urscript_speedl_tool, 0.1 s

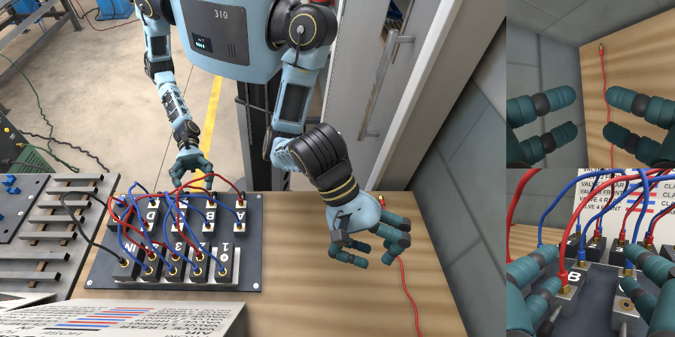R -201 640 486, 24 -1 -97, -97 -5 -24, 60, tips 19 -38 131, 19 38 131, -19 38 131, -19 -38 131. L 187 486 194, 49 70 -52, -77 63 12, 22, tips 19 19 109, 19 -19 109, -19 -19 109, -19 19 109. Base. Camera 1591, -4 77 64, 100 6 0

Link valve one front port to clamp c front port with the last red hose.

speedl(in_tool([-0.005, -0.083, -0.024, 0.11, -0.02, 0.04]), a=5) # right
rq_move(118) # right
set_thumb([0.000, 0.000, 0.000]) # right
set_index([0.000, 0.000, 0.000]) # right
set_middle([0.000, 0.000, 0.000]) # right
set_ring([0.000, 0.000, 0.000]) # right
speedl(in_tool([-0.073, -0.168, 0.043, 0.01, -0.58, -0.79]), a=5) # left
rq_move(206) # left
set_thumb([0.000, 0.000, 0.000]) # left
set_index([0.000, 0.000, 0.000]) # left
set_middle([0.000, 0.000, 0.000]) # left
set_ring([0.000, 0.000, 0.000]) # left
set_base([0.000, 0.000, 0.00])
